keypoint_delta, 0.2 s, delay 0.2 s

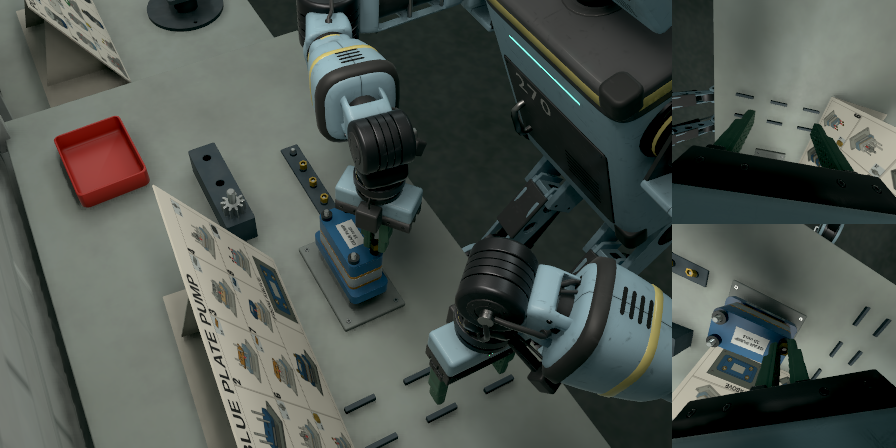R 50 844 622, 0 100 0, 91 0 -41, 12. L 152 795 378, 1 100 0, -89 0 -45, 78. Base. Camera 992, -1 79 61, 100 1 0

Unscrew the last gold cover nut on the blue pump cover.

R499500499484500497514500505 L500500500 B500500500
